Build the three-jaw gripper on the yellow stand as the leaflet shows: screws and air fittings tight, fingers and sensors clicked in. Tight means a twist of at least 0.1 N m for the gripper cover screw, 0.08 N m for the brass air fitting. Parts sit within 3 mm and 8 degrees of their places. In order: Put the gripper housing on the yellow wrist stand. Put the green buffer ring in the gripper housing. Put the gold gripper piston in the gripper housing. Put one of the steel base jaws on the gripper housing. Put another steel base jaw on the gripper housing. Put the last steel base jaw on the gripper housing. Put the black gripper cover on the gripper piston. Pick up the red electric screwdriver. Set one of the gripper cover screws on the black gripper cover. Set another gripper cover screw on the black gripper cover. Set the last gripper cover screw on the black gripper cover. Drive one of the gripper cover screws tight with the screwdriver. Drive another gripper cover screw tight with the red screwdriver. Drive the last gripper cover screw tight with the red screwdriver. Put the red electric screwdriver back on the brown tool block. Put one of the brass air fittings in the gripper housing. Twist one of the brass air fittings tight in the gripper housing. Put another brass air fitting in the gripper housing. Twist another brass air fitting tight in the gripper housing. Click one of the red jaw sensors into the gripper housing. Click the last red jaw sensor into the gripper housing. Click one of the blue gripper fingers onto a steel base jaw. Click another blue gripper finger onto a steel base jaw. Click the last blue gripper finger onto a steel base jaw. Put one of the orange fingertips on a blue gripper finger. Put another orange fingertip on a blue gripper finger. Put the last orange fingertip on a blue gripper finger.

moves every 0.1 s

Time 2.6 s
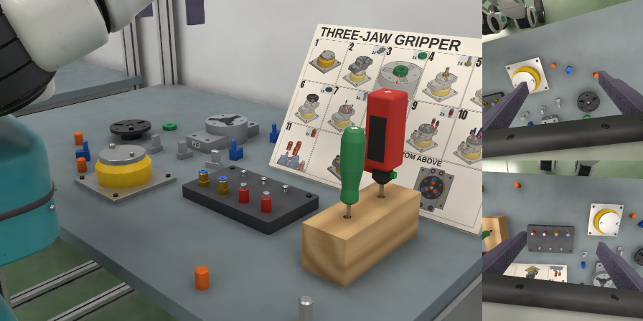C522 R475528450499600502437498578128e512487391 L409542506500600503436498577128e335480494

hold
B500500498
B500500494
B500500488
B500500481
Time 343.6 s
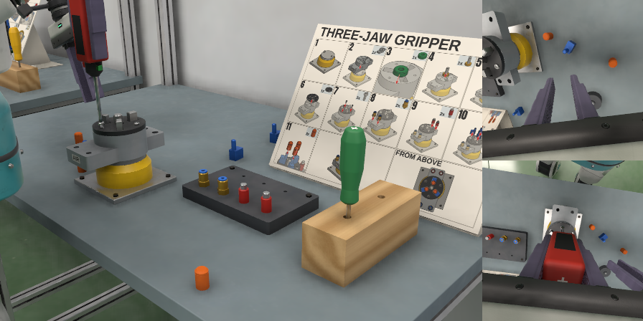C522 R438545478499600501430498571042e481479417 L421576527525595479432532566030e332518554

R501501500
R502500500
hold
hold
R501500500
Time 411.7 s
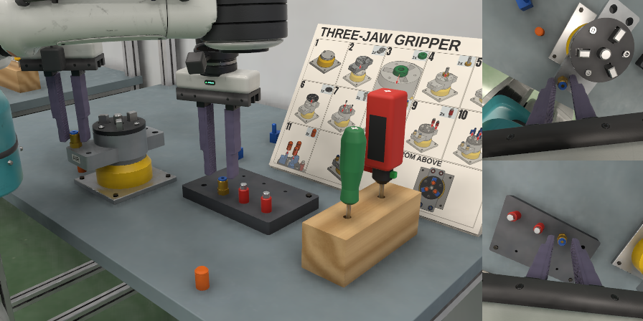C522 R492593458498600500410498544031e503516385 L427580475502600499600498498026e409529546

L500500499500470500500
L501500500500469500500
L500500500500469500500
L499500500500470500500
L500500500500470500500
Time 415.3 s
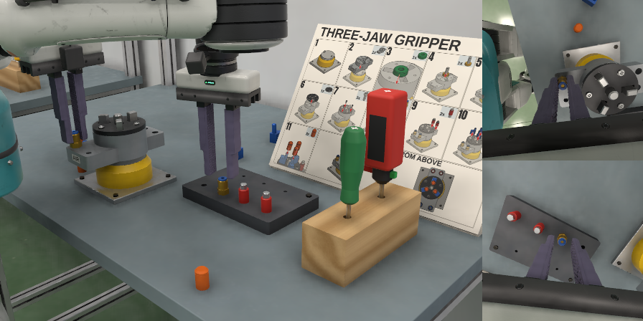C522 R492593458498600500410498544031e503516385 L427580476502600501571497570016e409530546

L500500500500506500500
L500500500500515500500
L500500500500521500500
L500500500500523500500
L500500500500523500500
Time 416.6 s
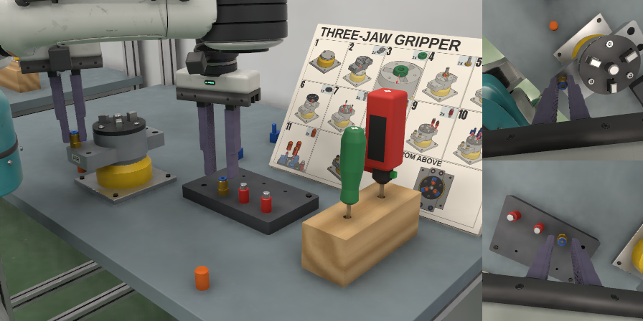C522 R492593458498600500410498544031e503516385 L427580475503600500597497525016e409529546

hold
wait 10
L500500500500500500493
hold
hold
L500500500500500500504
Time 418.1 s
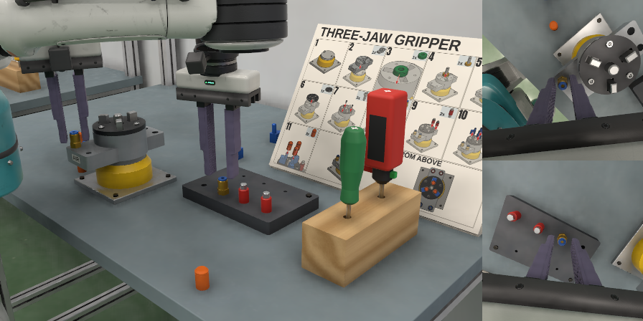C522 R492593458498600500410498544031e503516385 L427580475503600500597497525019e409529546

L500500500500500500493
hold
hold
hold
hold
hold
L500500500500500500494
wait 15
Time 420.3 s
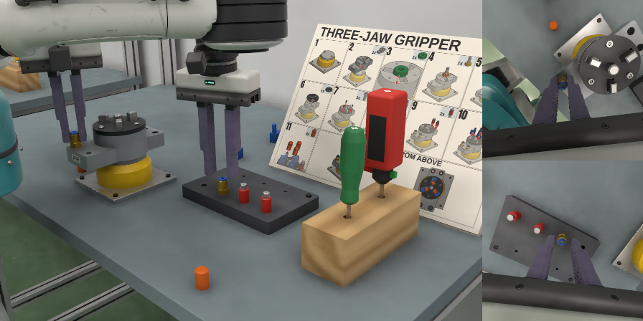C522 R492593458498600500410498544031e503516385 L427580475503600500597497525016e409529546

L500500500500503500500
L500500500500509501500
L500500500500514501500
L500500500500516500500
L500500500500516500500
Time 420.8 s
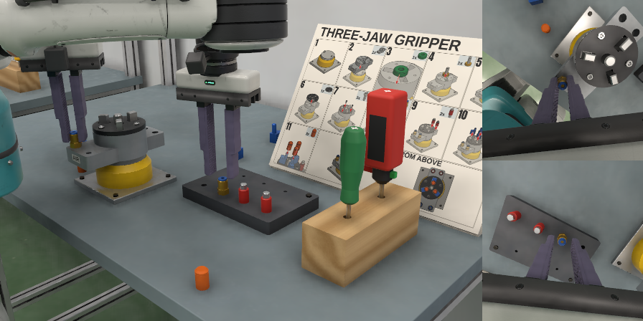C522 R492593458498600500410498544031e503516385 L427580475502600500600498504016e409529546

L499500500500515500500
L499500500500515500500
L499500500500515500500
L500500500500515501500
L500500500500515501500
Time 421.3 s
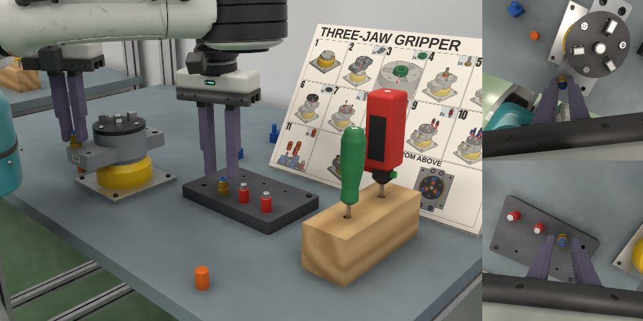C522 R492593458498600500410498544031e503516385 L427580475501600499597499475016e409529546

L500500500500515500500
L500500500500515500500
L500500500500515500500
L499500500500515500500
L499500500500515500500
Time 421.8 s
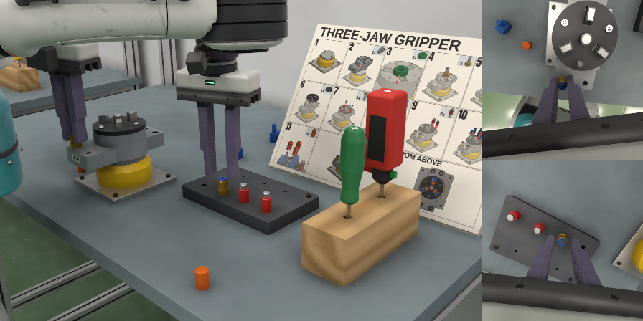C522 R492593458498600500410498544031e503516385 L427580474501600499586498449016e409529546

L500500500500516501500
L500500500500516501500
L500500500500515500500
L500500500500511500500
L500500500500505500500
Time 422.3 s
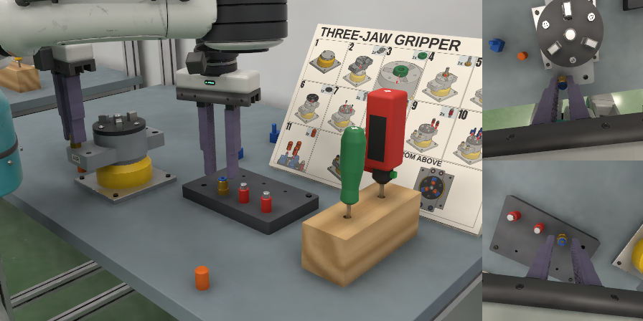C522 R492593458498600500410498544031e503516385 L427580474500600498570499429016e409529546

hold
hold
L500500500500508500500
L500500499500522500500
L500500499500531501500
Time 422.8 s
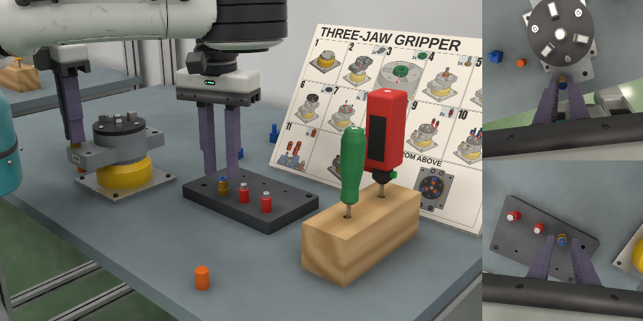C522 R492593458498600500410498544031e503516385 L427580474500600499553499415016e409529546

L500500499500534501500
L500500500500535500500
L500500500500535500500
L500500500500534501500
L500500500500534501500
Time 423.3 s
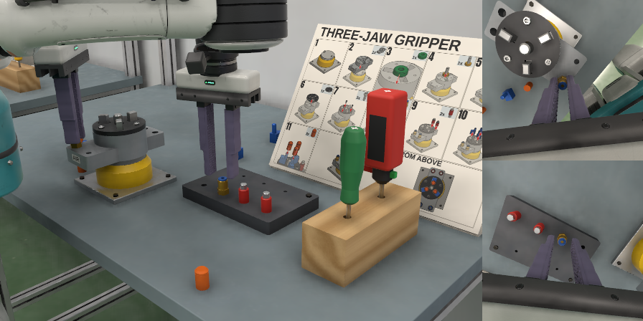C522 R492593458498600500410498544031e503516385 L426580474498600499491499400016e409529546

L500500500500534500500
L500500500500535500500
L500500500500535501500
L500500500500534501500
L500500500500526500500
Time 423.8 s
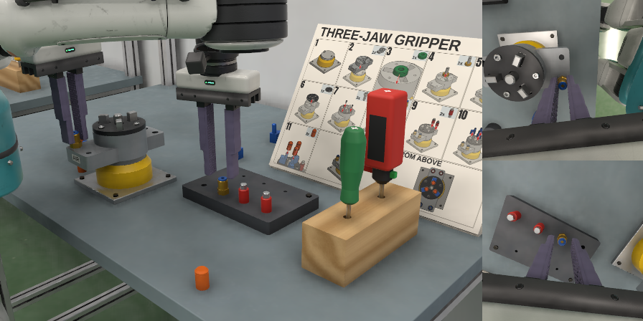C522 R492593458498600500410498544031e503516385 L426580474497600501433499426016e409528546

L500500500500513500500
hold
hold
L500500500500500500515
L500500500500500500510
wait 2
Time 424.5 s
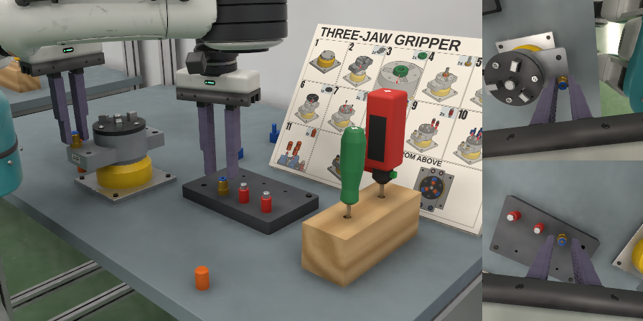C522 R492593458498600500410498544031e503516385 L426580474497600501428499430028e409528546

hold
hold
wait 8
L500500500500493500500
L500500500500481500500
L500500500500472500500
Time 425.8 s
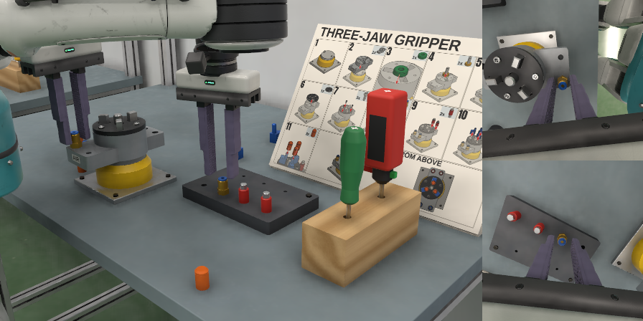C522 R492593458498600500410498544031e503516385 L426580474497600501438499421026e409528546

L500500500500469500500
L500500500500469499500
L500500500500470499500
L499500500500470500500
L499500500500469500500
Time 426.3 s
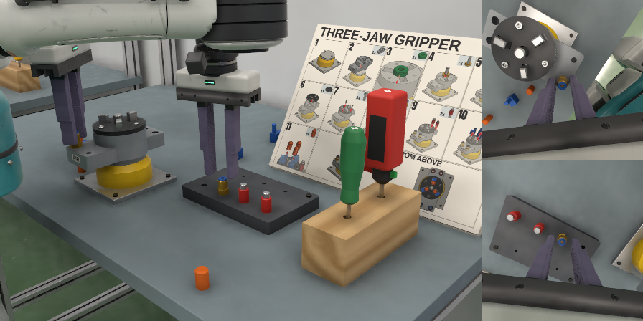C522 R492593458498600500410498544031e503516385 L426580474498600499492499400026e409529546

L500500500500469499500
L500500500500470499500
L500500500500470500500
L500500500500470500500
L500500500500469500500
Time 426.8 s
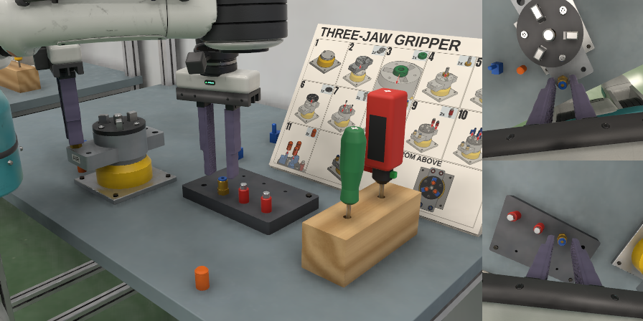C522 R492593458498600500410498544031e503516385 L427580474500600498548499412026e409529546

L500500501500469500500
L500500501500470500500
L500500500500470500500
L500500499500469499500
L500500499500469499500
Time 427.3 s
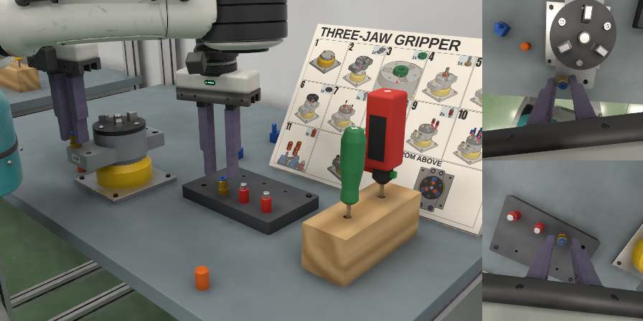C522 R492593458498600500410498544031e503516385 L427580474501600498588498453026e409530546

L500500500500470500500
L500500500500470500500
L500500500500469500500
L500500500500469500500
L500500500500470500500
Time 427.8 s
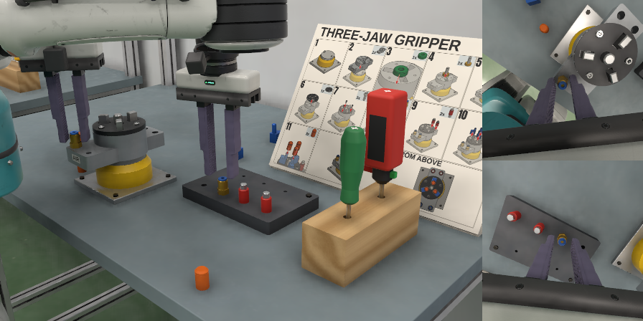C522 R492593458498600500410498544031e503516385 L427580475502600499600498509026e409530546

L500500500500470500500
L500500500500469500500
L500500500500469500500
L500500500500470500500
L500500500500477500500
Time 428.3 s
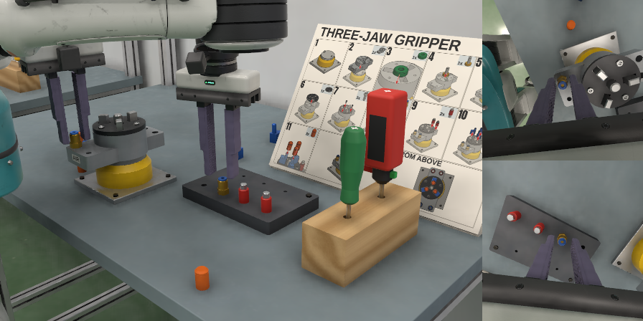C522 R492593458498600500410498544031e503516385 L427580476503600501578498562026e409530545

L500500500501489500500
hold
L500500500500500500500
hold
hold
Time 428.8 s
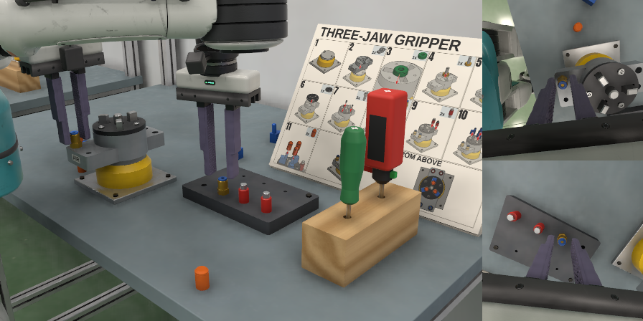C522 R492593458498600500410498544031e503516385 L427580476502600502572497570026e409530545

hold
hold
L500500500500500500493
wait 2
L500500500500500500504
L500500500500500500493
hold
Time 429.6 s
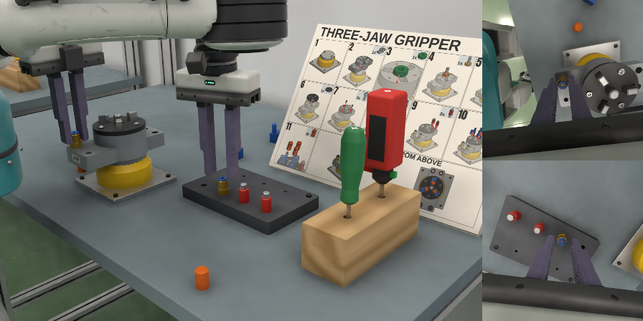C522 R492593458498600500410498544031e503516385 L427580476502600501572497570020e409530545

hold
hold
hold
L500500500500500500494
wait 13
L500500500500509500500
L500500500500525500500
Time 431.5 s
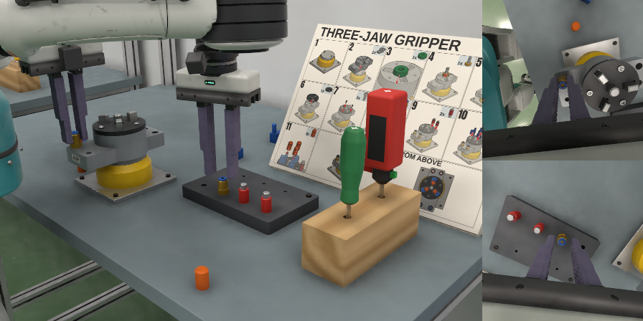C522 R492593458498600500410498544031e503516385 L427580475503600501579497562016e409530545

L500500500500536500500
L500500500500539500500
L500500500500539501500
L500500500500539501500
L500500500500539500500
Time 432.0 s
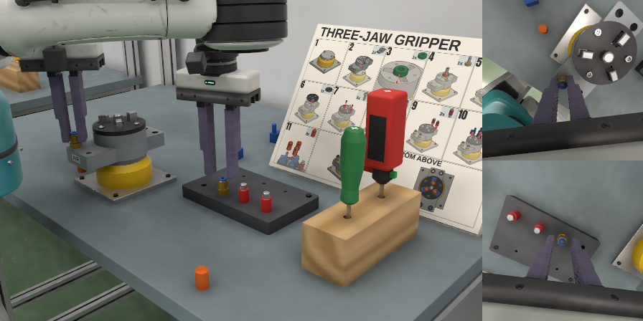C522 R492593458498600500410498544031e503516385 L427580475502600499600498493016e409530545

L500500500500540500500
L500500500500540501500
L500500500500539501500
L500500500500539500500
L500500501500540500500
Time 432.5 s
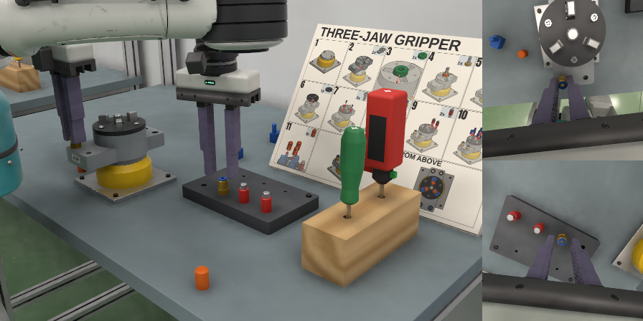C522 R492593458498600500410498544031e503516385 L427580474500600498568499427016e409529546

L500500501500540501500
L500500501500539501500
L500500500500539500500
L500500500500539500500
L500500500500540501500
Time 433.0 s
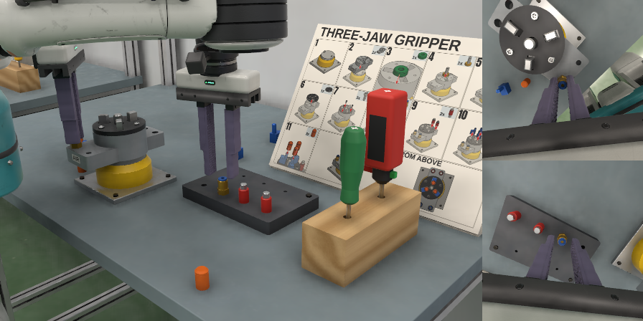C522 R492593458498600500410498544031e503516385 L426580474498600499501499400016e409529546

L500500500500540501500
L500500500500539500500
L500500500500539500500
L500500500500540501500
L500500500500531501500
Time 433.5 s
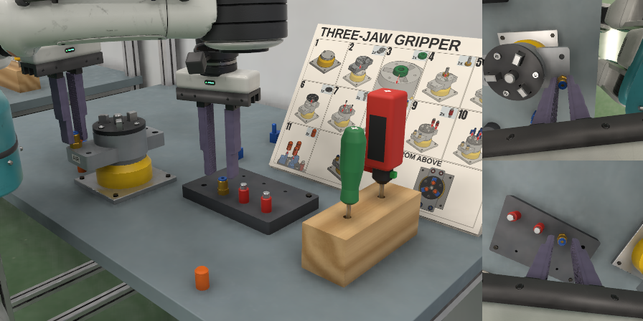C522 R492593458498600500410498544031e503516385 L425580474497600501433499425016e409529546

L500500500500515500500
hold
hold
L500500500500500500515
L500500500500500500510
hold
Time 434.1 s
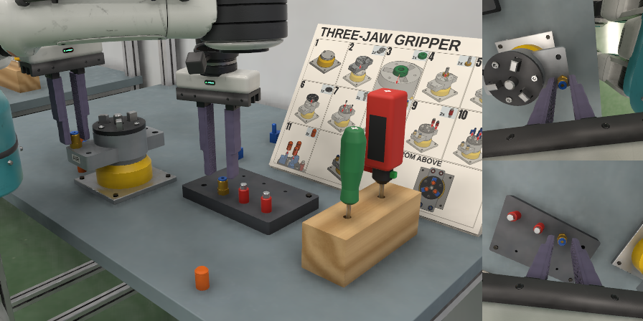C522 R492593458498600500410498544031e503516385 L425580474497600501428499431031e409529546

hold
hold
hold
hold
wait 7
L500500500500493500500
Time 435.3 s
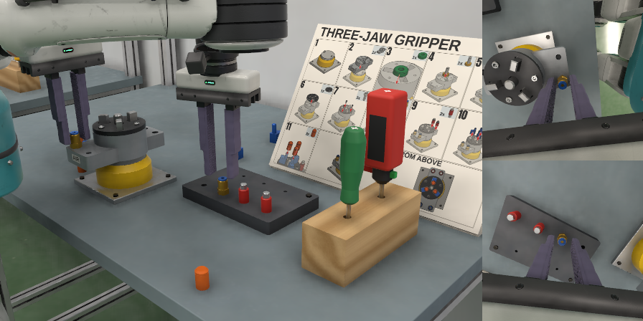C522 R492593458498600500410498544031e503516385 L425580474497600501429499430026e409529546

L500500500500481500500
L500500500500472500500
L500500500500469499500
L500500500500469499500
L500500500500470500500
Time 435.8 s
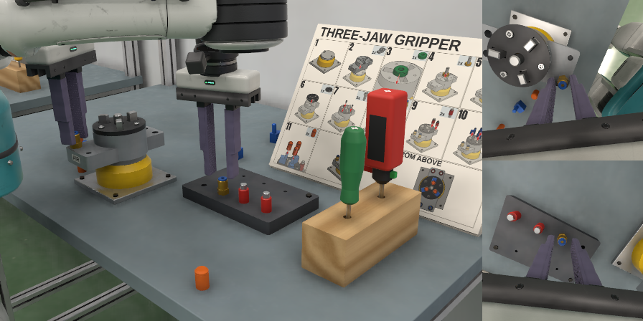C522 R492593458498600500410498544031e503516385 L426580474498600499474499403026e409529546

L500500500500470500500
L500500499500470500500
L500500500500469499500
L500500500500469499500
L500500500500470500500
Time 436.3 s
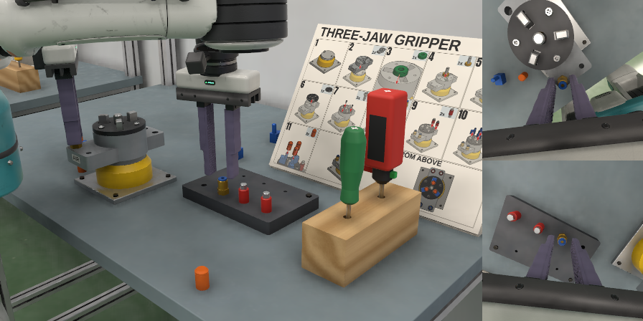C522 R492593458498600500410498544031e503516385 L426580474499600498531499405026e409529546

L500500500500470500500
L500500500500469500500
L500500500500469500500
L501500500500470500500
L500500500500470499500
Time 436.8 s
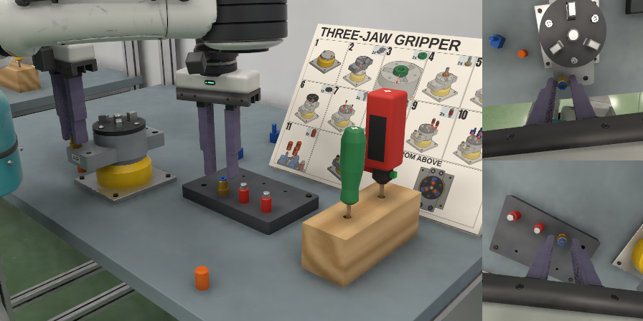C522 R492593458498600500410498544031e503516385 L427580474501600498578498438026e409530546

L500500500500469499500
L500500500500469500500
L500500500500470500500
L499500500500470500500
L499500500500469500500
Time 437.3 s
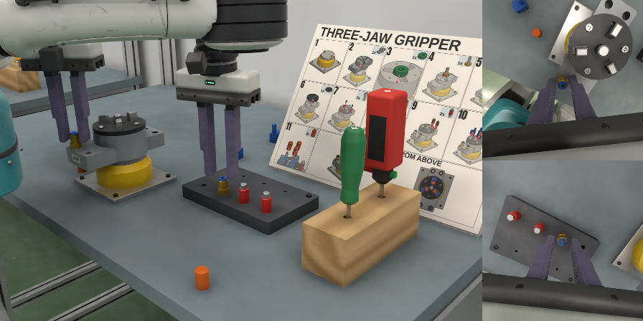C522 R492593458498600500410498544031e503516385 L427580475502600499600498491026e409530546

L500500500500469500500
L500500500500470500500
L500500500500470500500
L500500500500469500500
L500500500500469500500
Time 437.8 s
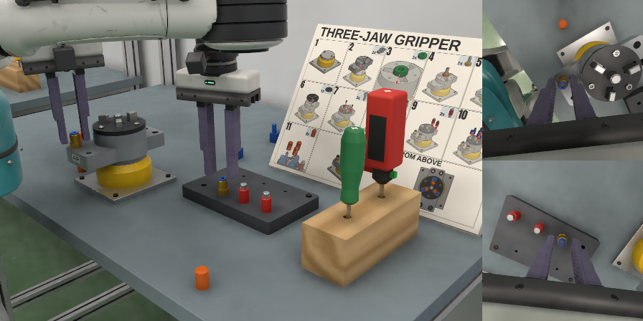C522 R492593458498600500410498544031e503516385 L427580475503600500588498548026e409531545

L500500500501470500500
L501500500501477500500
L501500500500489499500
hold
L500500500500500500500
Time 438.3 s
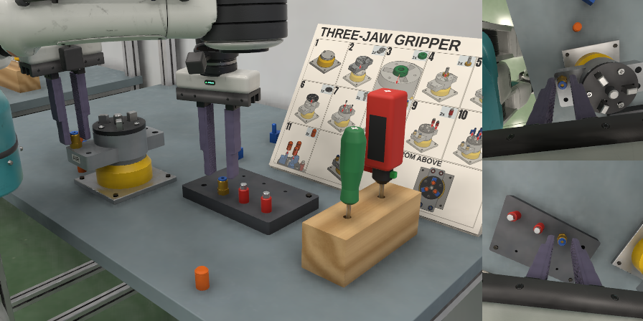C522 R491593458498600500410498544031e503516385 L427580476503600502572497569026e409531545

hold
L500500500
hold
hold
L500500500500500500493
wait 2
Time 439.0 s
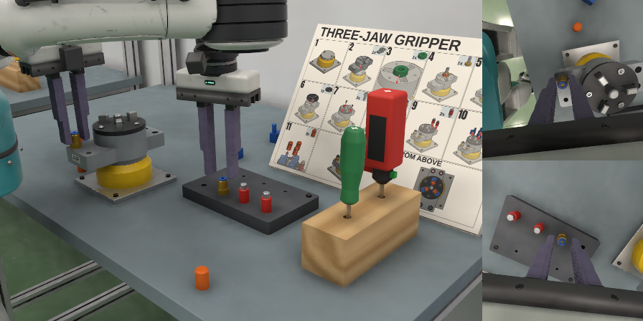C522 R492593458498600500410498544031e503516385 L427580476503600502572497569019e409531545

L500500500500500500493
L500500500500500500493
hold
hold
L500500500500500500494
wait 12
L500500500500509500500
L500500500500524500500
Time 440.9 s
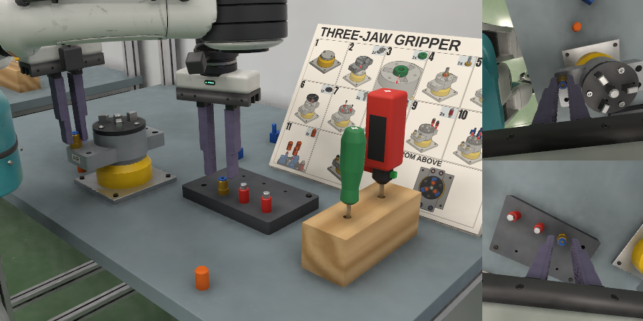C522 R492593458498600500410498544031e503516385 L427580475503600502576497565016e409531545

L500500500500535501500
L500500500500539501500
L500500500500540500500
L500500500500540500500
L500500501500534500500
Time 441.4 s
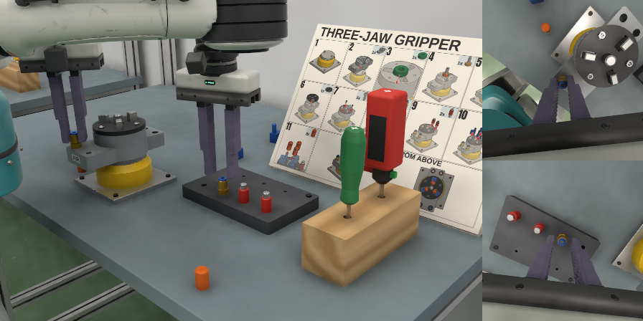C522 R491593458498600500410498544031e503516385 L427580475502600500600498500016e409530545

L500500500500524500500
L500500500500516500500
L500500500500513500500
L500500500500513500500
L500500500500513500500
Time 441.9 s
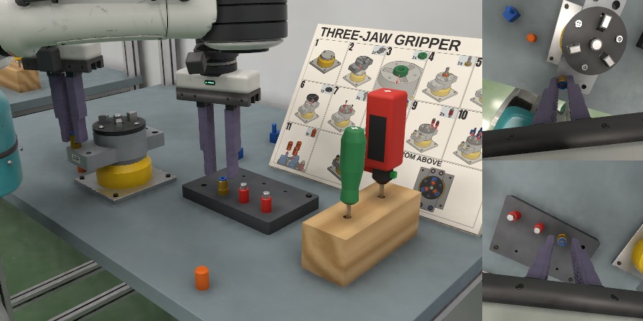C522 R492593458498600500410498544031e503516385 L427580475502600499594498467016e409530546

L500500500500513501500
L500500500500513501500
L500500500500514500500
L500500500500514500500
L500500500500513500500
